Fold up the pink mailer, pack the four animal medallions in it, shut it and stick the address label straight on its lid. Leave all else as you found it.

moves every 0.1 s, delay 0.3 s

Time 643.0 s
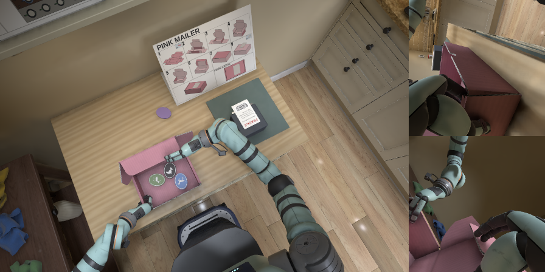C574 R469724291433574494438439450070t512498605i517579605m504581605e563725262 L435755251480586547409501459003t510469604i517454604m500453604e387697162

hold
R501501501t501498500i500502500m499495501
R505497501499501499500t501493499i500507499m499502501
R509491501498501499500t501492498i500508498m499506501
R513488502497501498500i500506499m500507501
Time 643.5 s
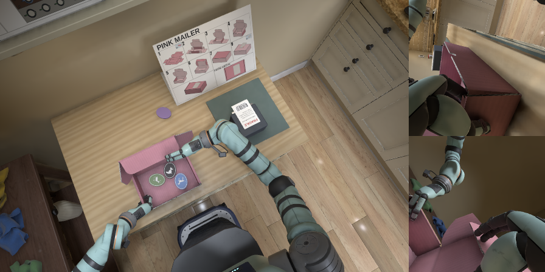C574 R469725291433574495436439453070t512498605i518580605m504581605e564725261 L435755251480586547409501459003t510469604i517454604m500453604e387697162

R515487503497502498500t500497499m500505500
R517485504496502499500m500502500
R519483505496502499500
R521483508496502498500
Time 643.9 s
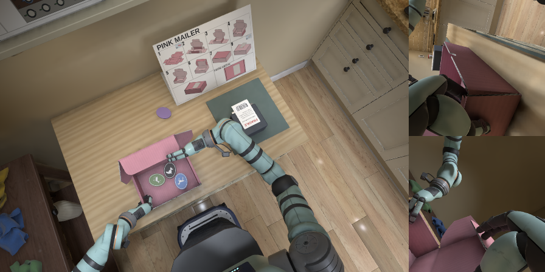C574 R473722292434575494434439456081t513491603i518588604m503588606e567724262 L435755251480586547409501459003t510469604i517454604m500453604e387697162

R523485510496501498500
R525490512495502498500m500498500
R526495515494503497500
R526501518494503497500
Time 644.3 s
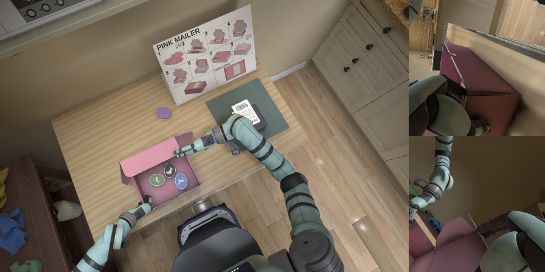C574 R481715294436576492431438461081t513490603i518589604m503591606e574721264 L435755251480586547409501459003t510469604i517454604m500453604e386697162

R524507520494502497500
R519513522494502498500
R513518524495502498500
R508521524497502498500
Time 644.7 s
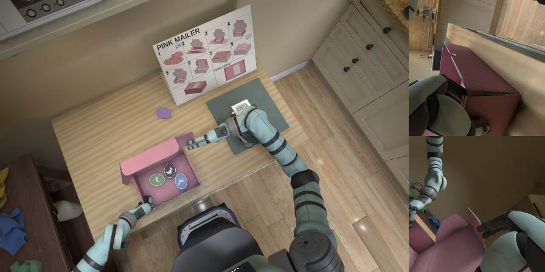C574 R493713300438578488428438469081t513489603i518589604m503589606e582717266 L435755251480586547409501459003t510469604i517454604m500454604e386697162

R505522523497502498500
R500522519
R496522516499501499500
R492521512
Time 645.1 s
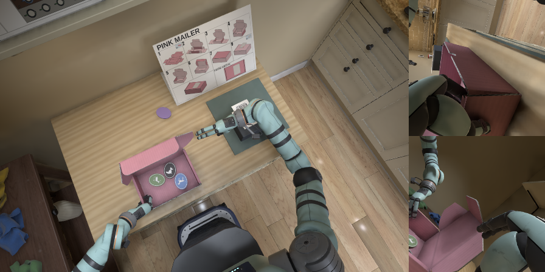C574 R500720310440578484426438475081t513489603i518589604m503589606e583716268 L435755251480586547409501459003t510469604i517454604m500454604e386697162

R488519508500501499500
R487517504
R487514501
R488511498
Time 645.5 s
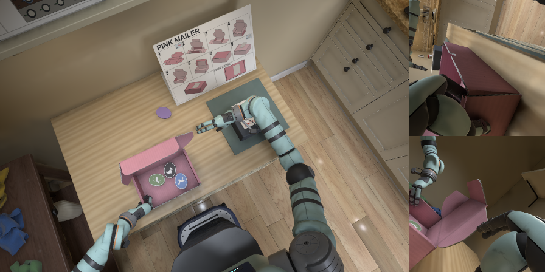C574 R499731317440578482425438478081t513489603i518589604m503589606e576715270 L435755251480586547409501459003t510469604i517454604m500454604e386697162

R489509496
R493505496
hold
R500499500
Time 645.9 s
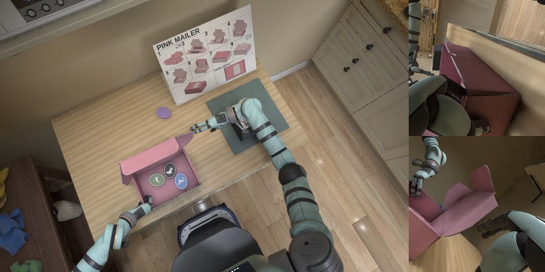C574 R493737318441579483424438478081t513489603i518589604m503589606e570716270 L435755251480586547409501459003t510469604i517454604m500454604e386697162

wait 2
L499509500
L499510500
hold
L499511500
hold
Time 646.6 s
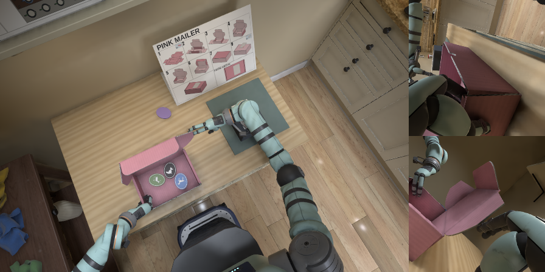C574 R491739317441579483424439478081t513489603i518589604m503589606e569717270 L435755251480586547409501459003t510469604i517454604m500454604e386697162

hold
hold
R499500500 L499510500
R497501498 L499511500
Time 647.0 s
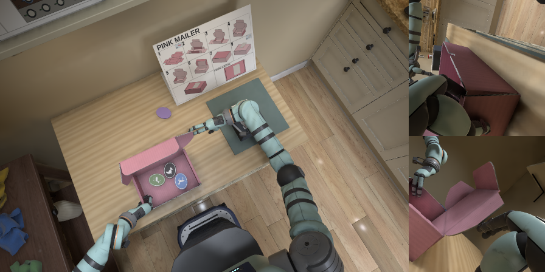C574 R491739317441579483424439478081t513489603i518589604m503589606e569717270 L435755251480586547409501459003t510469604i517454604m500454604e387698162

R497502496500499500500
R498502495
R499501495 L499511500
R500499494
R501499494
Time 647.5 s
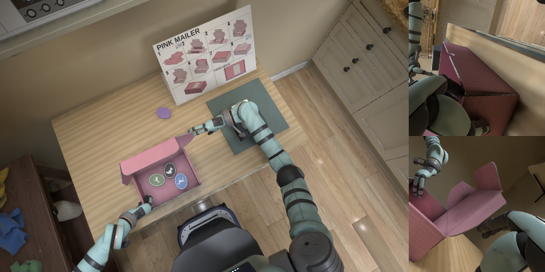C574 R491740315441579483424438478081t513489603i518589604m503589606e569718269 L435756251480586547409501459003t510469604i517454604m500454604e387698162

R502499495
R502498495 L499511500
R502498495i501501500
R503499495
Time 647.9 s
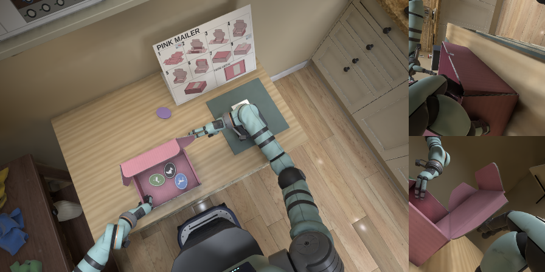C574 R491740313441579483424439478081t513489603i517589604m503589606e571719268 L435756251480586547409501459003t510469604i517454604m500454604e387698162

R503499495
R502499495 L499511499
R502499495
R501499495i502502499
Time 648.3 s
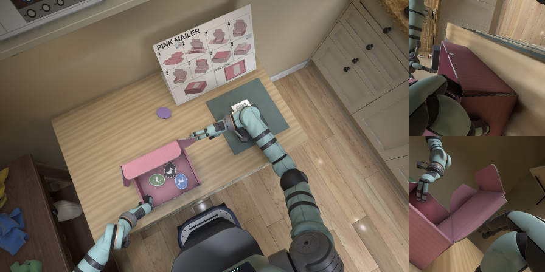C574 R493739310441579483424439478081t513489603i517589604m503589606e573720266 L435756251480586547409501459003t510469604i517454604m500454604e387698162

R500499494 L499511500
R500499494
R500499494
R500500494
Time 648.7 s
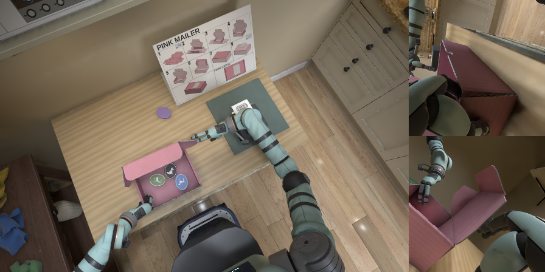C574 R494739308441579483424438478081t513489603i517588605m503589606e575721264 L435757251480586547409501459003t509469604i517454604m500454604e387698162

R499500494i503505498 L499511499
R499499494
R499498494i503506498
R499498494 L499511500
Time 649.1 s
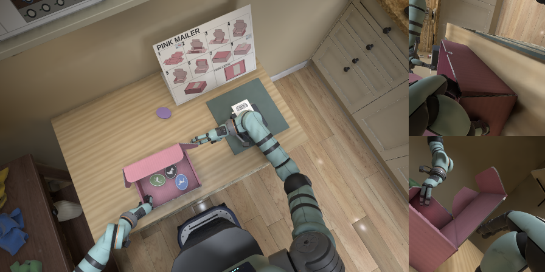C574 R494739306441579483424438478081t513490603i517586605m503589606e577723263 L435757251480586547409501459003t509469604i517454604m500454604e387699162

R498499494i503507497
R497499494
R497499494 L499510499
R497499493i503505498 L499511499
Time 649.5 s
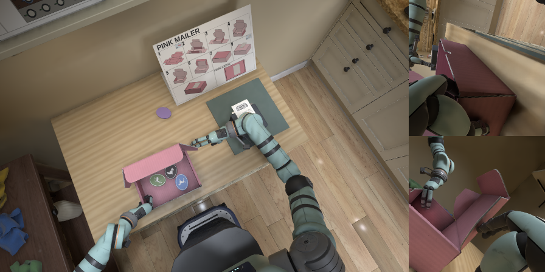C574 R494739304441579483424439478081t513490603i517589604m503589606e578723261 L435757251480586547409501459003t509469604i517454603m500454604e387699162

R497499493
hold
R498499498
Ri502505498 L499511500
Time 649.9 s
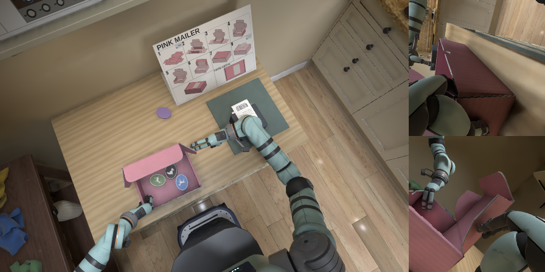C574 R493739301441579483424439478081t513490603i518588604m503589606e579724260 L435758251480586547409501459003t508469604i517454604m500454604e387699162

hold
hold
L498511499
R498499499
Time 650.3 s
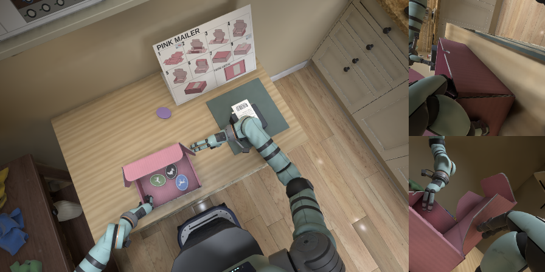C574 R493739300441579483424439478081t513490603i518590604m503589606e579725259 L435758251480586547409501459003t508469604i517454603m500454604e387699162

R498499497500500500500i501502499
R498499494500501500500
R498499493i501501499 L499511500
R499499493501501500500
R499498493
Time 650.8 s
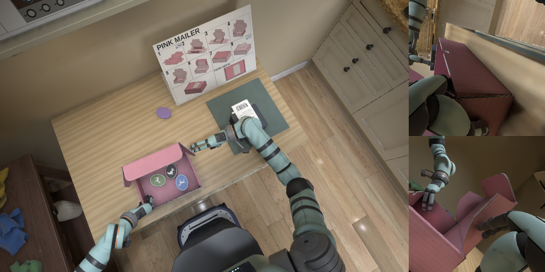C574 R493739300441579483424438479081t513489603i518591604m503589606e579725259 L435758251480586547409501459003t508469604i517454603m500454604e387699162

R498499494500501500500 L498511499
R498500495i502505498
R498499495500501500500
R496499495
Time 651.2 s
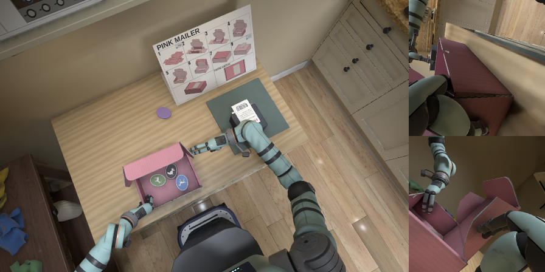C574 R493739297440579485424438480081t513489603i518588605m503589606e581726256 L435758251480586547409501459003t508469604i517454603m500454604e388700162

R496499495 L498511499
R495499495
R494499496i501505497
R494498497
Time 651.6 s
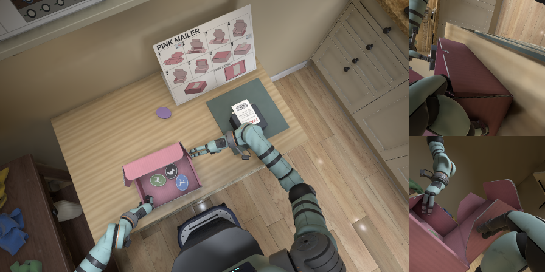C574 R493739295440579485424438481081t513490603i518588604m503589606e581727254 L435759251480586547409501459003t508469604i517454603m500454604e388700162

R494498497 L498511500
R493499497
R493499498
R494499498 L498511499
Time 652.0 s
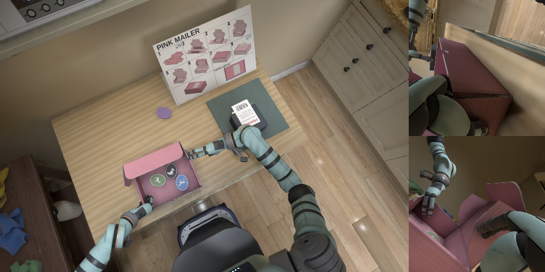C574 R491739293440579485424438481081t513490603i518589604m503589606e581728254 L435759251480586547409501459003t508469604i517454603m500454604e388700162

R494499499
R493499499
R493499498i501505497m500501499
R493499498
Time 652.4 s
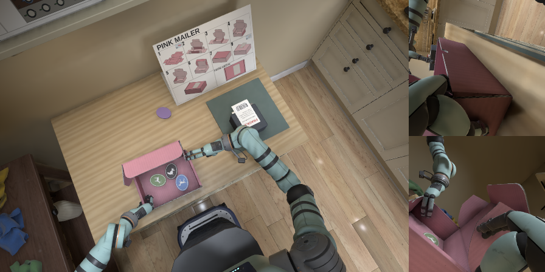C574 R489738292440579485424438481081t513490603i518589604m503589606e580728254 L435759251480586547409501459003t508469604i517454603m500454604e388700162

R493499499i500502499
R493499499i499501499m501503499
R492499499i499500500m501504500
R492499499i499500500m501505500
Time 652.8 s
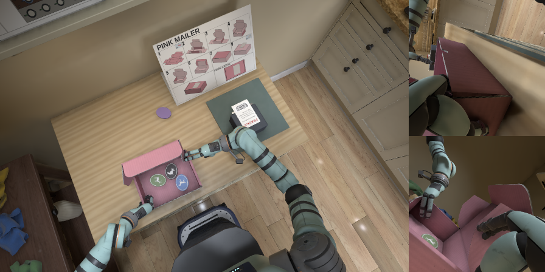C574 R487738292440579485424438481081t513490603i519590604m503588605e578728254 L435759251480586547409501459003t508469604i517454603m500454604e388700162

R492499500
R492499501
R492499501m500504499
R492499501
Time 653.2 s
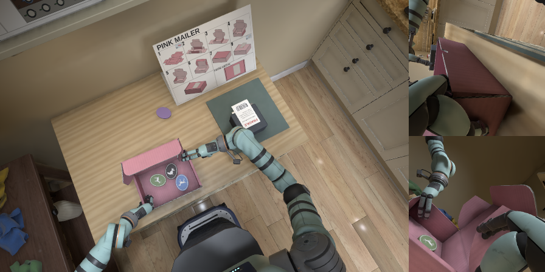C574 R484738291440579485424438481081t513490603i518589604m504588605e577729254 L435759251480586547409501459003t508469604i517454603m500454604e388700162

R493499502
R493499502m500504500
hold
R497500500m499503500
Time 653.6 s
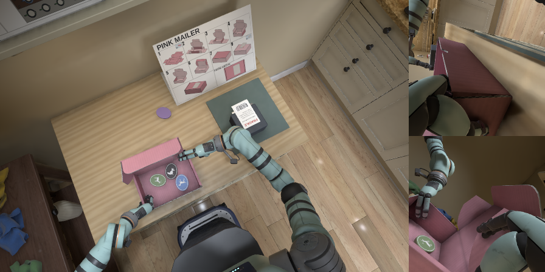C574 R481738292440579485424438481081t513490603i517588604m504589605e574728255 L435759251480586547409501459003t508469604i517454603m500454604e388700162

hold
hold
hold
Rm499501499
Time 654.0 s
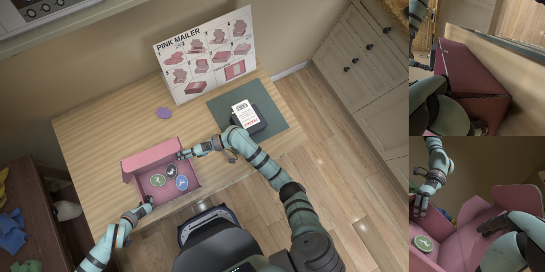C574 R480738292440579485424438481081t513490603i517588604m504591605e573728256 L435759251480586547409501459003t508469604i517454603m500454604e388700162

hold
Rm499500500
Rm499500500
hold
Rm499500500
Rm499499500
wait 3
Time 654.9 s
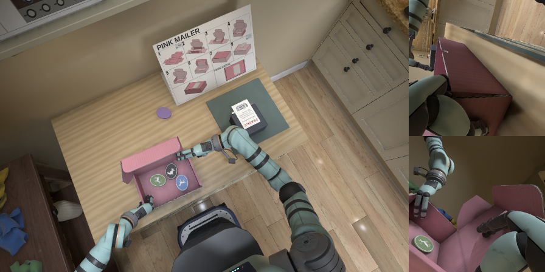C574 R480738292440579485424438481081t513490603i517588604m504591605e573728256 L435759251480586547409501459003t508469604i517454603m500454604e388700162

hold
Rm499499501
hold
hold
hold
hold
Rm499500500
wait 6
Rm499500499
hold
hold
Rm499501500
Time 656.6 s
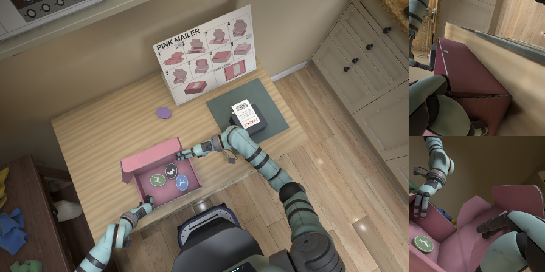C574 R480738292440579485424438481081t513489603i517588604m503589606e573728256 L435759251480586547409501459003t508469604i517454603m500454604e388700162

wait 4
Rm499502500
hold
hold
hold
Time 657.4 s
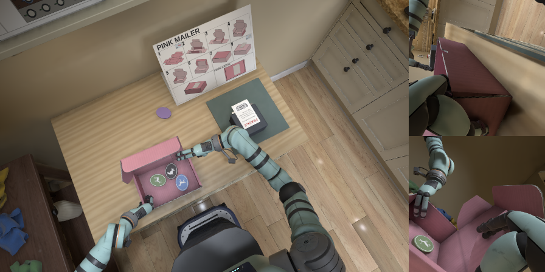C574 R480738292440579485424438481081t513490603i517588604m503589605e573728256 L435759251480586547409501459003t508469604i517454603m500454604e388700162

hold
Rm500502500
hold
hold
Rm500502500
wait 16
Rm500502499
hold
hold
hold
hold
hold
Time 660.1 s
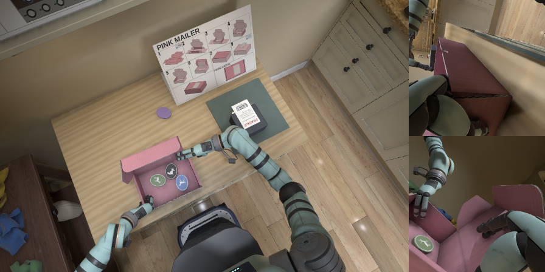C574 R480738292440579485424438481081t513490603i517588604m503590605e573728256 L435759251480586547409501459003t508469604i517454603m500454604e388700162

Rm499502500
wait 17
R498499501
R497499502m500502500
R496500504
R495500504
R494499504m499501500
R494499504
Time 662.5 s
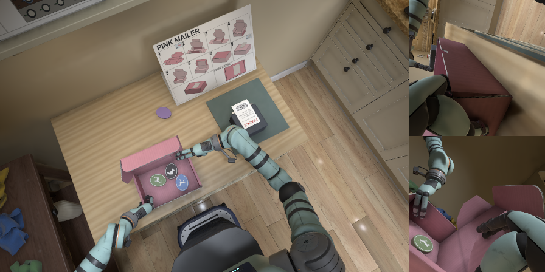C574 R479738292440579485424438481081t513490603i517588604m504590605e573728256 L435759251480586547409501459003t508469604i517454603m500454604e388700162

R495499504
Rm498501500
hold
hold
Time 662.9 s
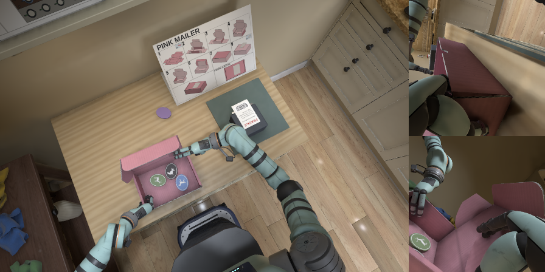C574 R478738294440579485424438481081t513490603i517588604m504590605e571728257 L435759251480586547409501459003t508469604i517454603m500454604e388700162

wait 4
Rm499500500
Rm499500499
hold
hold
hold
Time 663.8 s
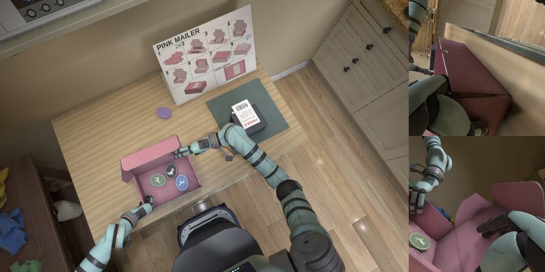C574 R477738294440579485424438481081t513490603i517588604m503590606e570727258 L435759251480586547409501459003t508469604i517454603m500454604e388700162

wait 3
Rm498500501
hold
hold
R506501497m499500500
R514502494
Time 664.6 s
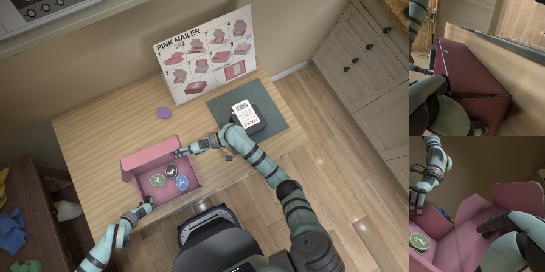C574 R477738294440579485424438481081t513490603i517588604m503590605e570727258 L435759251480586547409501459003t508469604i517454603m500454604e388700162

R519502495
R521502498
R523501502m501500500e514500495
R523500505e513498497
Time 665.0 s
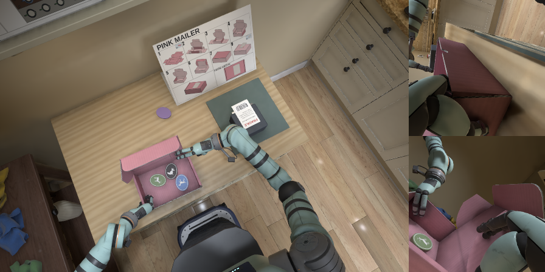C574 R481738293440579486424438481081t513490603i517588604m502590605e574728256 L435759251480586547409501459003t508469604i517454603m500454604e388700162

R522500508e512496500
R520500509e511496502
R518500511e509495504
R516500511500499499500e507495504
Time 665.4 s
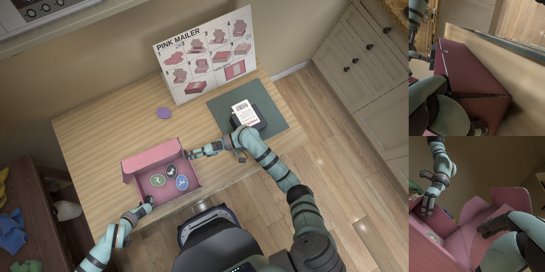C574 R491739293440579486424438481081t513490603i517588604m503590605e581728253 L435759251480586547409501459003t508469604i517454603m500454604e388700162

R509499507e504497503
Re502499501
R499499500
hold
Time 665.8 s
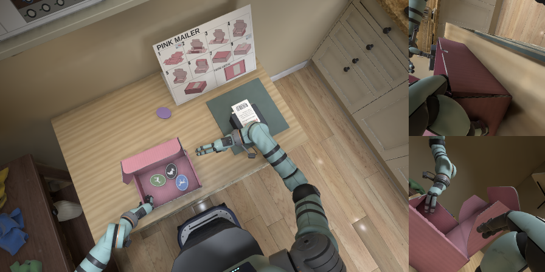C574 R500739297440579485424439480081t513490603i517588604m503590605e585726254 L435759251480586547409501459003t508469604i517454603m500454604e388700162

hold
hold
R498499500
R497500500
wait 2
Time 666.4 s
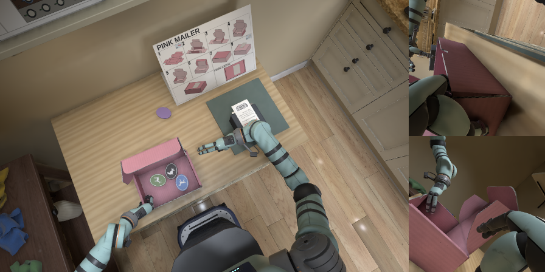C574 R501739298441579485423439480081t513490603i517588604m503590605e585726254 L435759251480586547409501459003t508469604i517454603m500454604e388700162

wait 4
R497499504500501499500 L498508499t508469484i499517492m504511495
R496499508500503497500 L498505499t503487496i500507498m502504499
R494499510500504496500 L499504499t500501500i499500500m499500500
R494498510500504495500 L500502498t500502500i499499499m497499499
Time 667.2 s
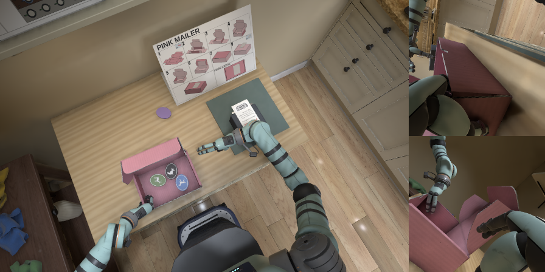C574 R500739298441579485423439480081t513490603i517588604m503590605e585726254 L435759251480586547409501459003t508469604i517454603m500454604e388700162

R494498511500504494500 L499494499t500502500i500499499m498499499
R495498512500505494500 L499485499t501502500i500499500m499498500
R495498512500505494500 L501478498t501505500i500495501m499495500
R495498513500505494500 L502475497t503510500i500486501m501488500e494486500
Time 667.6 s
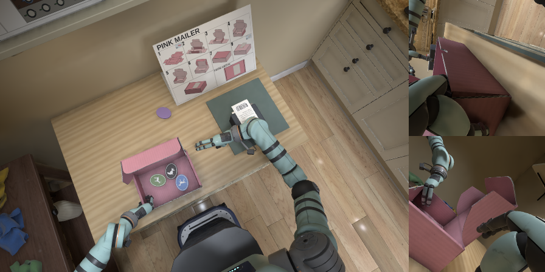C574 R498740302444582487419443484081t513490603i517588604m503590605e584725257 L435759251480587546409501458007t507471604i517452604m501452605e388700162

R494499515500506493500 L502472496t504514500i500481500m501485500e493483500
R493499516500506493500 L501472495i500487501m503488501e493483498
R492498517501506493500 L497476495500499496500i500495500e494484494
R492498517501507492500 L493480495500499492500t501502500m502498500e494483491
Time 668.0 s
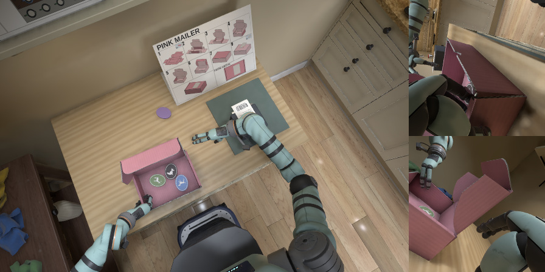C574 R496739308452587491413451491081t513490603i517588604m503590605e582722262 L435751250480587546409501459017t509476604i517446605m499446605e386696162

R491499516500507492500 L489484495500499489500e495481489
R491500515500506492500 L486487496500498488500t501500501m501500500e496481488
R490500513500507493500 L486489497500498487500
R489501511500507492500 L487492499500498486500
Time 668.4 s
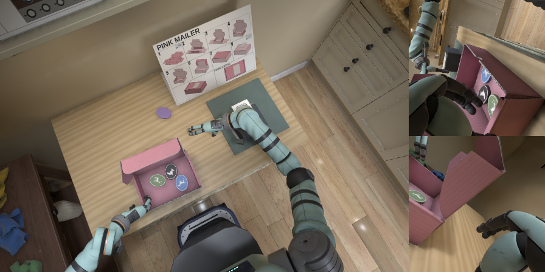C574 R492740316461592495408461499081t513490603i517588604m503590605e578718267 L434741248484588545410506458040t512487604i517434605m502435605e383688159

R489500510501506492500 L488494501500498486500
R490499510501506492500 L488494502501498486500
R490499510500507492500 L488495502501497486500
R490499510500507493500 L489495503500497486500
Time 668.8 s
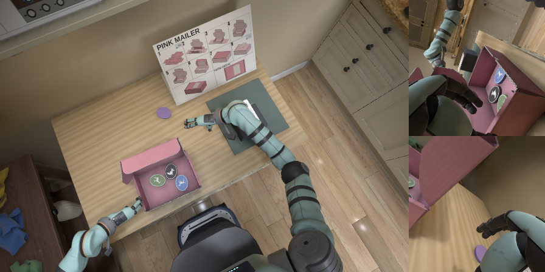C574 R488741323472596497404472509081t513490603i517588604m503590605e572713272 L428736247500589545414523455040t512487605i517435605m503435605e382682154

R489499510501506493500 L489496503500498487500
R488500510501506493500 L489496503501498487500
R486501511500505494500 L490496503501498488500
R484502511500504495500 L491496503500498488500
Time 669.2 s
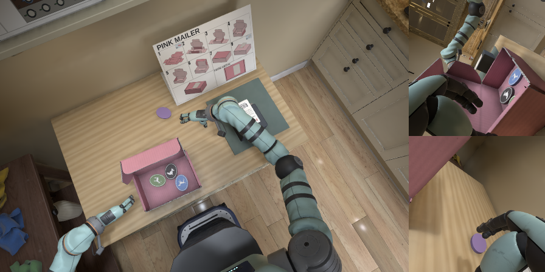C574 R484741328483599499403484518081t513490603i517588604m503590605e566709277 L423734249517588545422540452040t512487605i517435605m503435605e384688150

R483501511501503496500 L491497502500498489500
R483501511501503496500 L492497502500499490500
R485500510500503497500 L493497502500499490500
R486499509500503497500 L493497502500498491500
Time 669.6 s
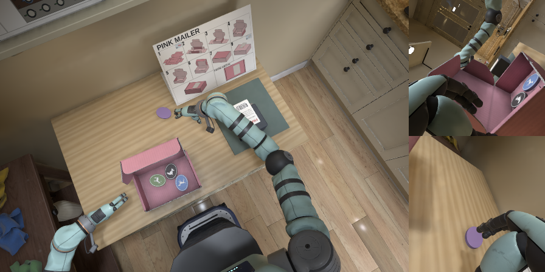C574 R477742333493600499404493526081t513490603i517588604m503590605e556704280 L418733250533583546433555450040t512487605i517435605m503435605e386694150

R488500508501503497500 L494497502500498493500
R491500506501502498500 L496497502500499494500
R495499502 L498498501
L501498500500500499500
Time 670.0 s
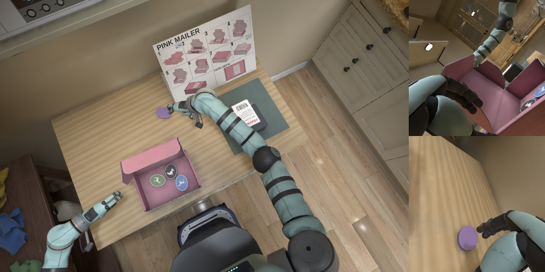C574 R470743338498600499404498530081t513490603i517588604m503590605e545698281 L414732252544577547443564449040t513487605i517435605m503435605e388698151

hold
hold
hold
hold
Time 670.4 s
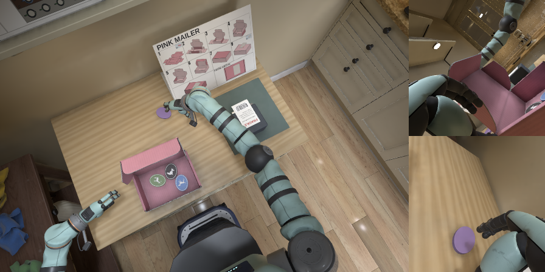C574 R467744340500600500405500531081t513490603i517588604m503590605e539695281 L413732252548574547447567448040t512487605i517435605m503435605e388699151

R502498499
R504498499
R504498498
hold
R502498499
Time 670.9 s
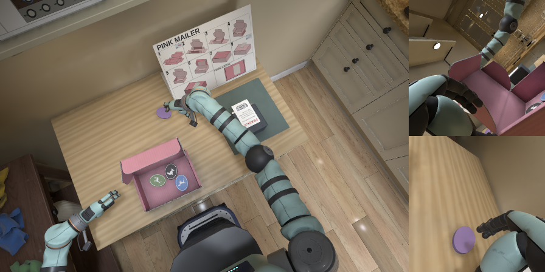C574 R467744340500600500405500531081t513490603i517588604m503590605e540696281 L413732252548574547447567448040t513487605i517435605m503435605e388699151

hold
hold
hold
hold
hold
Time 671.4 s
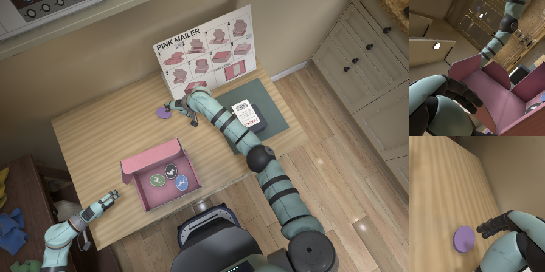C574 R468743339500600500405500531081t513490603i517588604m503590605e541696281 L413732252548574547447567448040t512487605i517435605m503435605e388699151

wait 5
Re500504502 Le499503501
R502497499e501507503 Le498505500
Re502509504 L501497500e497506500
R501497500e502509505 L501496500e496505499
Re503511505 Le495506499
Re503513506 Le495507499
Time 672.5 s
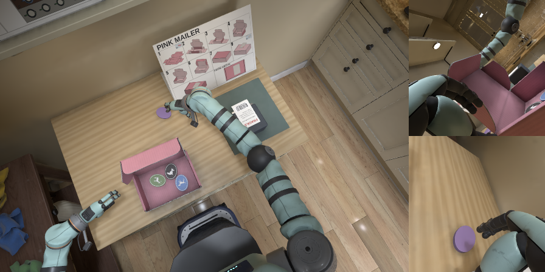C574 R468743339500600500405500531081t513490603i517588604m503590605e541698282 L413732252548574547447567448040t513487605i517435605m503435605e388701151

Re503514507 Le495508499
R501497499500500500500e503515507 Le494508499
Re503516508 Le494508499
Re503516509 Le494509499
